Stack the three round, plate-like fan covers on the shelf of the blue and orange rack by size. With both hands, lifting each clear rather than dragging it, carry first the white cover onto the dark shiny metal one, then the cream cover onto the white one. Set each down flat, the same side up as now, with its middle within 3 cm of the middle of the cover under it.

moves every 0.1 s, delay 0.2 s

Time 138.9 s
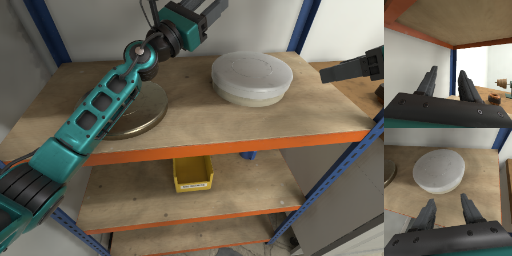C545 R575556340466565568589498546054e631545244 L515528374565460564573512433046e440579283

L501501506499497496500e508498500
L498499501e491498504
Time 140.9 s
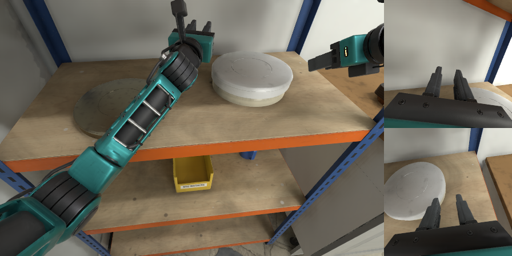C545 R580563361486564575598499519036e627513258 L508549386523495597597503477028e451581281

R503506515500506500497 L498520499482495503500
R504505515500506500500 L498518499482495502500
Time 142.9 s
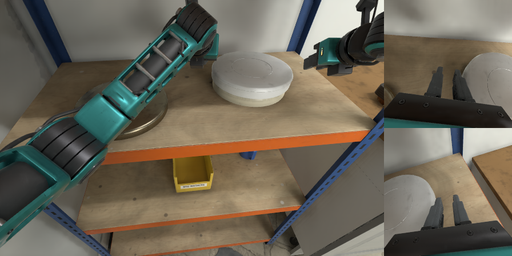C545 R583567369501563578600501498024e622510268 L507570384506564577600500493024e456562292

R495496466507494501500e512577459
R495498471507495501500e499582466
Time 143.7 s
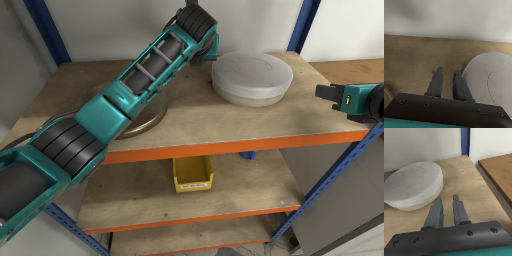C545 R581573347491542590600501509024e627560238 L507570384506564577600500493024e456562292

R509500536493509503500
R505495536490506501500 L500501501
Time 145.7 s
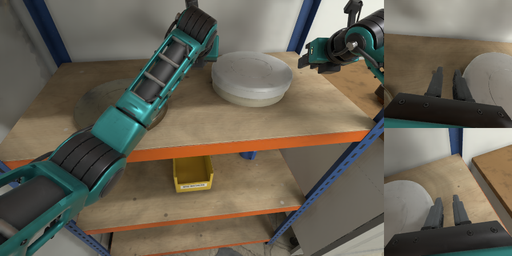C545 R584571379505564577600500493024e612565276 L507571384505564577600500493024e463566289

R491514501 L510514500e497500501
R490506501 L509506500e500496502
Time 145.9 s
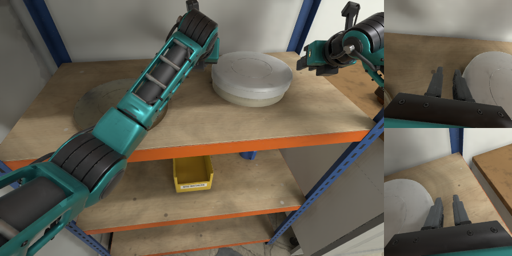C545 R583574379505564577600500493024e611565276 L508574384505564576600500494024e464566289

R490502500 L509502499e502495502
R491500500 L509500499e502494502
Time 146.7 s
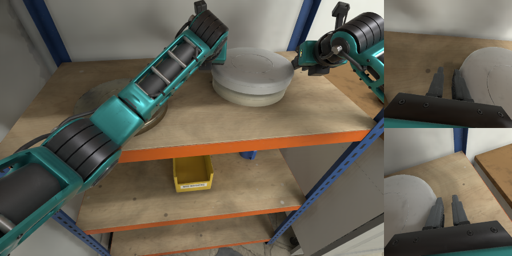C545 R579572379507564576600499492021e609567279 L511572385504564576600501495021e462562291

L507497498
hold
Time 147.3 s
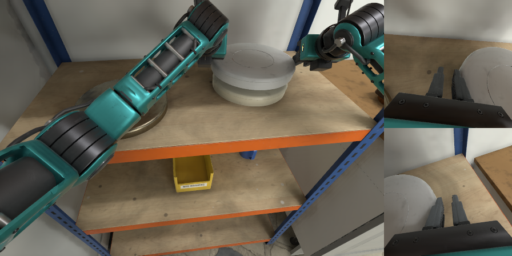C545 R578569379506564576600499493021e608565280 L510569384503564576600501495021e460559292

R448493493501492501500 L462493477501495499500
R448497493501492502500 L462496477500494499500
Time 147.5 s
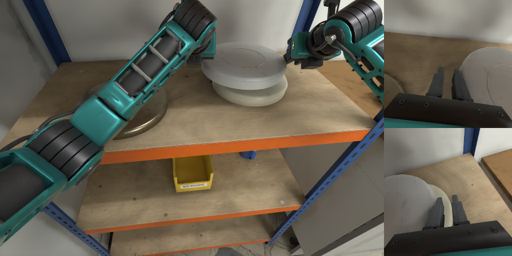C545 R569567378503565576600499497021e606566282 L501567379500564577600501499021e455563292

R447498493500493502500 L462498478500494499500
R446499492500493501500 L461499477500494499500
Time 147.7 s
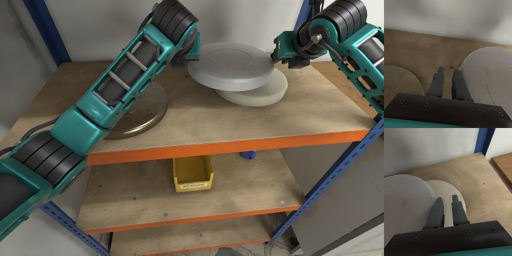C545 R559567377499564577600498503021e603567285 L491566375497564577600501504021e447567291

R446499491500492501500 L461500477500494499500e475515487
R446500491500492502500 L462501477500494499500e477515485
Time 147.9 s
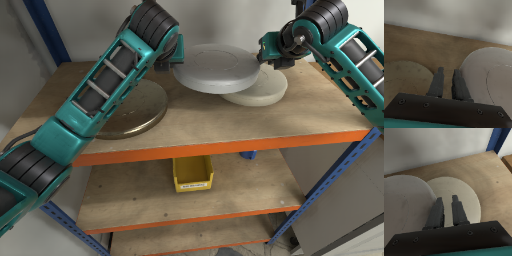C545 R549567376496565576600499507021e598568288 L481567370493564576600501509021e440571288

R446501492501492502500 L461501478500494499500e475513484
R445502491501492501500 L461502478500494499500e474511483
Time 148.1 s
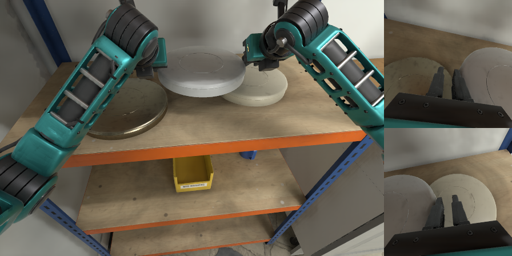C545 R539567374492565576599499512021e593568291 L471567365489564576599500514021e434574286

R448503491500493501500 L464503479500495500500e476510483
R465501494 L480502487500497500500
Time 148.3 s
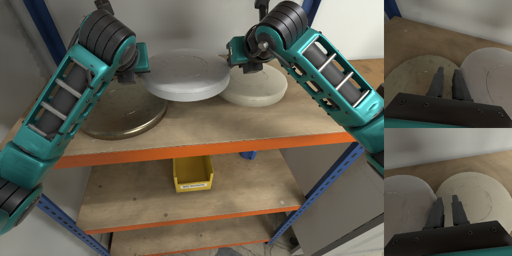C545 R528568373487564576598499517021e588570293 L461568361485564575598500519021e427577282

R484499496
R493499497500498502500 L506498499
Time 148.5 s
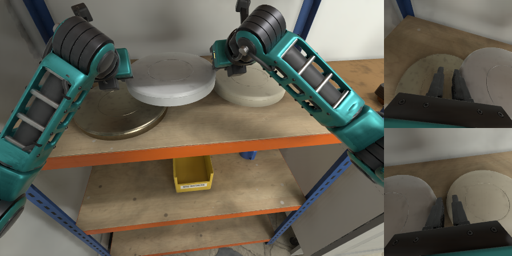C545 R519569371485565575598498521021e583570296 L453569356482564574597501523021e422579278

hold
hold
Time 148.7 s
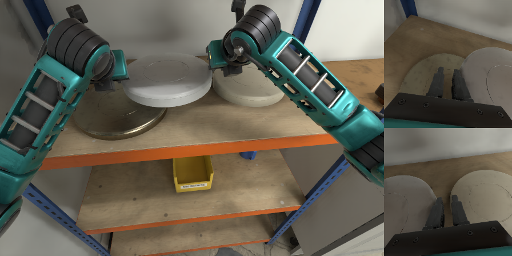C545 R518569371485565575598499521021e581570296 L452569356481564574597501524021e420580277

hold
R494498498 Le508504500
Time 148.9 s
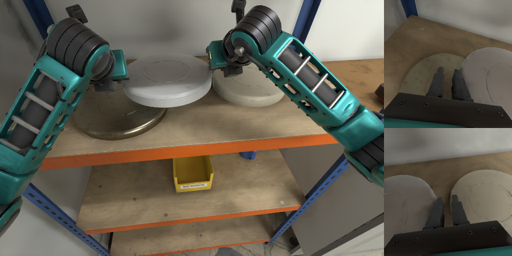C545 R518569371484565575598499522021e581570296 L452569356481564574597501524021e420580277

Le519512498
Le528516496
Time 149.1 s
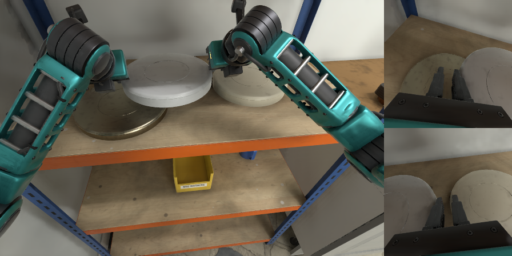C545 R518569371484565575598499522021e581570296 L452569356481564574597501524021e420580277

Le532516495
Le532514494
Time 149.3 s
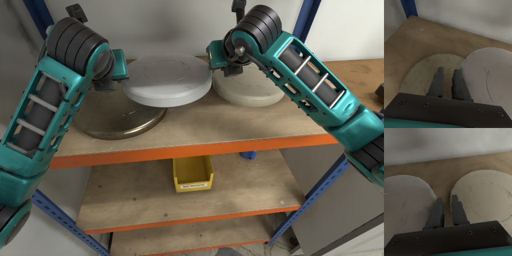C545 R519569371484565575598499522021e581570296 L452569356481564574597501524021e423582276

L506499500e523509496
Le511503499
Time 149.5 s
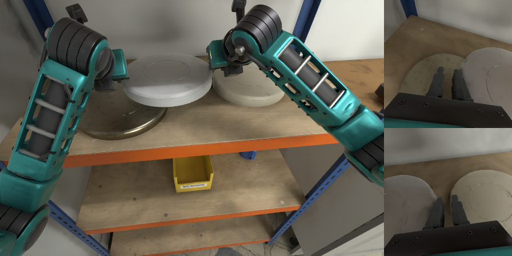C545 R519569371484565575598499522021e581570296 L452569356481564574597501524021e430586275

hold
hold
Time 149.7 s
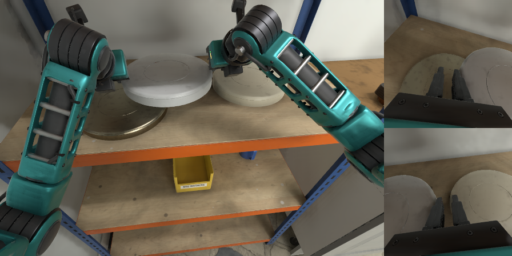C545 R519569371484565575598499522021e581570296 L452569356481564574597501524021e434588274

R474500494500497501500 L488500491501499499500
R455501491500494501500e478497510 L471502482501496499500
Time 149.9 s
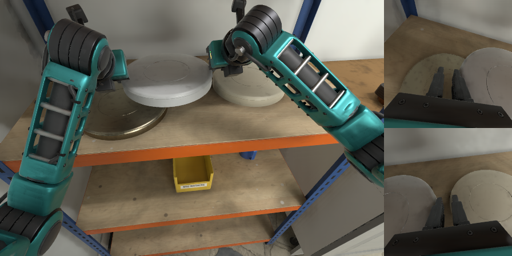C545 R519569371484565575598499522021e581570296 L452569356481564574597501524021e435588274

R447503490500493501500e477493511 L464504479500495499500
R449505490500493502500e476494509 L466505480500495499500
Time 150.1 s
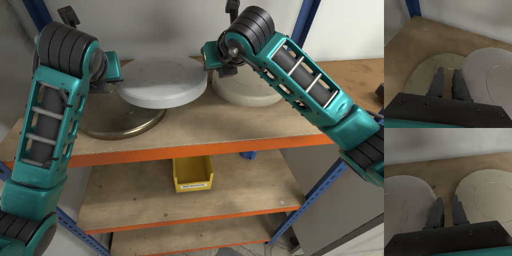C545 R513569370482565574597499525021e579570297 L447569353479564574596501526021e433589273

R453505490500493502500e479492509 L469506482500495499500
R457505491501494501500e481493508 L473507484500496499500
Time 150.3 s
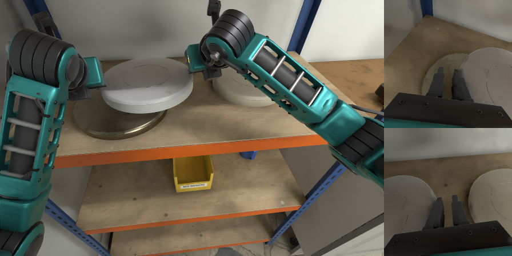C545 R503571369479565573596499529021e575569299 L438570349476564573595500531021e428591269

R463508492500495501500e482498504 L479509487500497500500
R470511492500495502500e486498503 L485512490501497500500
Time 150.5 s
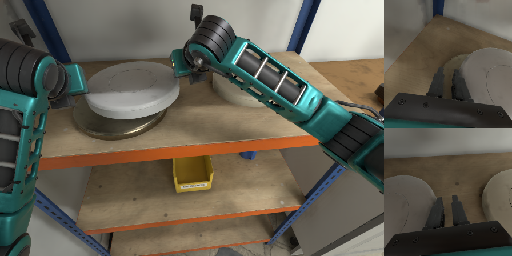C545 R495572368476565572594499533021e571567301 L431572345474564572594500534021e424592264

R480511494e495498502 L494512495
R489509495e499498501 L501510499
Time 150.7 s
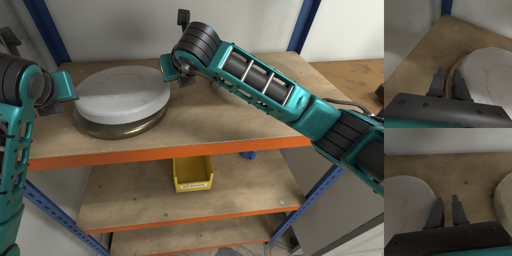C545 R488575367474565572593498536021e567566302 L425574342471564571593501537021e421594260

R493504496 L505505501
L505502500
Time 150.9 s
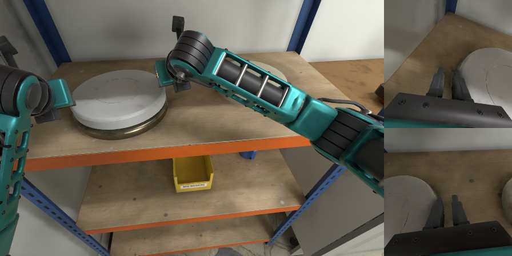C545 R486577367473564572593498537021e566566303 L423577341470564571592500538021e420596257

L505500501500501499500
R493500496
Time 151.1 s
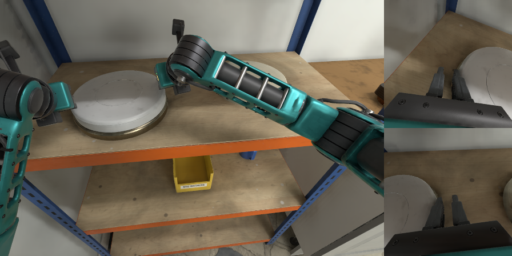C545 R486578367473564572593499537021e567566303 L423578341470564571592501538021e420596255

R495500497 L504499501
R502499500 L497498498
R510495503 L490494495
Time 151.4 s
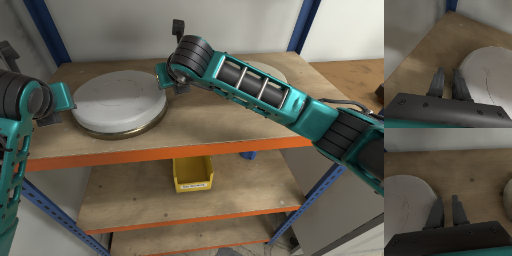C545 R486578367472564572593499537021e567566303 L423578341470564571592500538021e420596255

R515478505 L490478497e484488511
R518464506500502500500 L499464501500501500500e479476525
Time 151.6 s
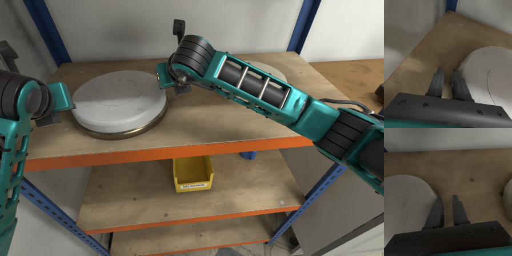C545 R487578367471564571593499538024e568566302 L423578341471564571593500538024e419596255

R531472505499505500500 L518472511500504500500e489476529
R545488505499507500500 L536488521500507500500e508486526
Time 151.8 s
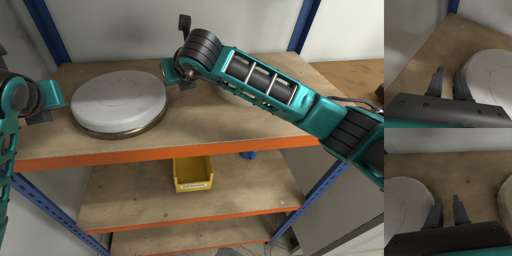C545 R490574368471564571593500538024e570564303 L420574340471564571593500537024e416594257

R553498507500508500500 L546497526500508500500e521492525
R554500506500508500500 L548499526500508500500e525493523
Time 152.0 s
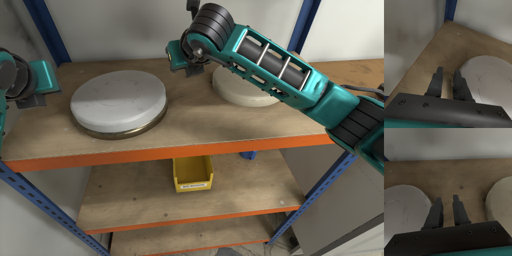C545 R496567369474564572594500535024e574561304 L424567342473564572594500535024e413588263

R553500505500508500500 L547499526500508500500e525492521
R552500505500508500500 L547499526500508500500e525491520
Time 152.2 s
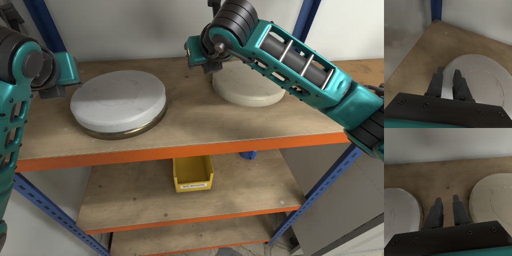C545 R508566370478564573596500529024e581561301 L434566348478564573596500529024e417587269

R552500506500508500500 L548500526500508500500e526491518
R551500506500508499500 L548500526501508500500e526490517
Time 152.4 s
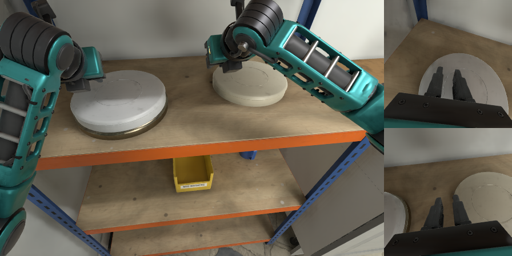C545 R520566371482564575597500523024e589561298 L444566354482564574597500523024e423585274

R550500505500508499500 L548500526501509499500e526489516
R550500505500508500500 L548500526500509499500e527487515
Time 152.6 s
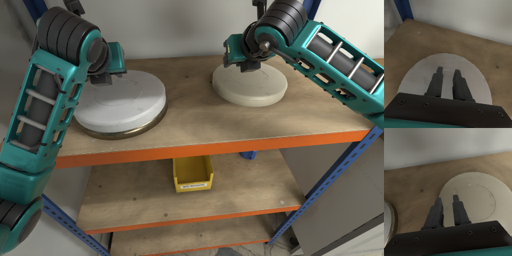C545 R531566372487564576599500517024e596560294 L455566359486565575598500518024e429582278

R549499505500508500500 L548500525500508500500e528485514
R547501504500508500500 L546501524501507500500e527485512
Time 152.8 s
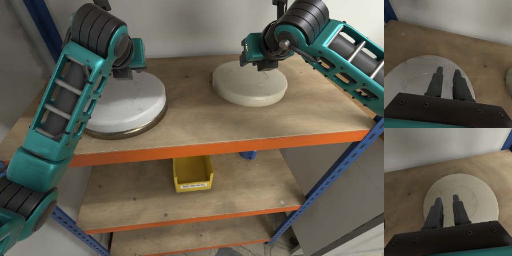C545 R542566373492564576599500511024e601559291 L466566365491564576599500511024e435580282

R542505504500507500500 L543505522501507500500e524487509
R538509504500506500500 L540508520500507499500e523488507
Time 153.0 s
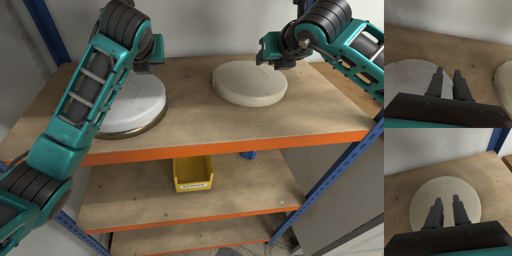C545 R553566374496564577600500505024e607558287 L476566371496565576600500505024e441576285

R535513504500506500500 L538513519500507499500e521489506
R533516503500506500500 L538517518501506500500e514486507
